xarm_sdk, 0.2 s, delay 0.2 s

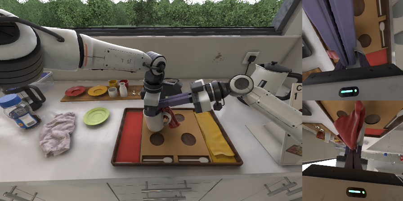R 508 -65 163, 19 89 -41, -98 21 0, 2. L 511 -33 66, 0 -1 -100, -98 21 0, 36. Base. Head -3 39. Camera 156 -4 466, 78 -4 -63, -5 -100 0
right.set_servo_cartesian([508.1, -64.5, 162.6, 180.0, 66.1, -102.3])
right.set_gripper_position(12)
left.set_servo_cartesian([511.0, -33.3, 65.7, 179.9, -0.4, -102.2])
left.set_gripper_position(241)
base.move(0.0, 0.0, 0.0)
head.move(-3.0, 39.0)

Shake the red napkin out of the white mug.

right.set_servo_cartesian([506.8, -75.6, 167.1, 180.2, 66.2, -102.1])
right.set_gripper_position(0)
left.set_servo_cartesian([510.4, -32.7, 64.2, 179.9, -0.1, -102.3])
left.set_gripper_position(463)
base.move(-0.1, 0.1, 0.0)
